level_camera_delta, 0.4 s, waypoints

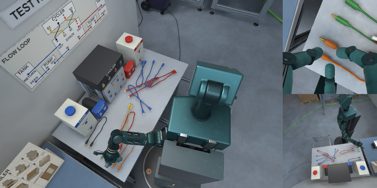R -257 1154 182, -9 98 -15, 53 17 83, 27, tips 0 -22 153, 19 11 152, -19 11 152. Base. Camera 2055, -6 86 50, 100 6 0

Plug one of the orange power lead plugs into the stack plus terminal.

R496559492500501500501t500500500i500501500m500501500 B500500500
